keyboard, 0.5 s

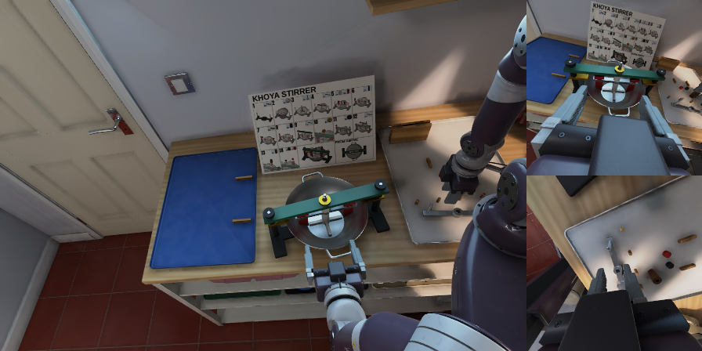R 390 816 463, -1 100 0, 17 0 98, 33. L 34 709 279, -5 40 92, 100 0 5, 94. Base. Camera 937, -14 80 58, 98 18 0

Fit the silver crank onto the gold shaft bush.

R> d18 f51 s2 q5
